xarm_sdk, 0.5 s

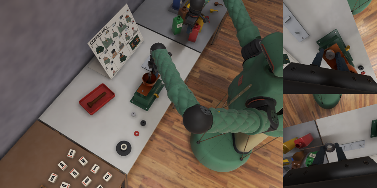R 509 -303 241, 0 0 -100, 38 93 0, 34. L 688 2 140, 0 0 -100, -39 92 0, 39. Camera 691 897 1384, 4 -51 -86, -99 -15 4
right.set_servo_cartesian([509.0, -303.1, 241.4, 179.9, -0.1, 158.0])
right.set_gripper_position(259)
left.set_servo_cartesian([687.9, 1.7, 139.7, 179.8, 0.1, -157.2])
left.set_gripper_position(303)

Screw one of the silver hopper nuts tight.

right.set_servo_cartesian([508.7, -303.1, 242.0, 180.0, -0.1, 158.0])
right.set_gripper_position(3)
left.set_servo_cartesian([687.5, 1.7, 142.5, 179.9, 0.0, -154.3])
left.set_gripper_position(279)
